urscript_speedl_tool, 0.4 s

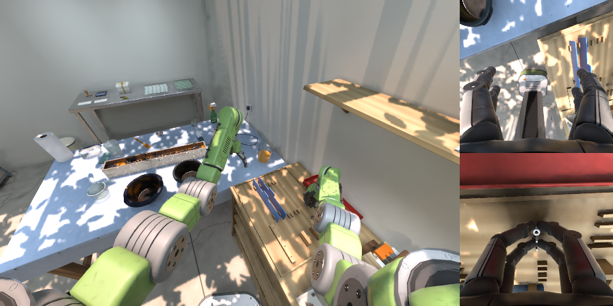R 463 814 448, 0 100 0, 39 0 -92, 0, tips 18 -7 146, 18 8 147, -18 7 146, -18 -7 146. L 2 556 518, 0 100 0, 100 0 6, 126, tips 18 74 147, 18 -74 147, -18 -74 147, -18 74 147. Base. Camera 847, 0 69 73, 100 0 0

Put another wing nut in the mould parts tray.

speedl(in_tool([0.001, 0.000, 0.014, 0.00, 0.00, 0.00]), a=5) # right
rq_move(255) # right
set_thumb([0.000, 0.000, 0.000]) # right
set_index([0.000, 0.000, 0.000]) # right
set_middle([0.000, 0.000, 0.000]) # right
set_ring([0.000, 0.000, 0.000]) # right
speedl(in_tool([0.000, 0.000, 0.000, 0.00, 0.00, 0.00]), a=5) # left
rq_move(0) # left
set_thumb([0.000, 0.000, 0.000]) # left
set_index([0.000, 0.000, 0.000]) # left
set_middle([0.000, 0.000, 0.000]) # left
set_ring([0.000, 0.000, 0.000]) # left
set_base([0.000, 0.000, 0.000])
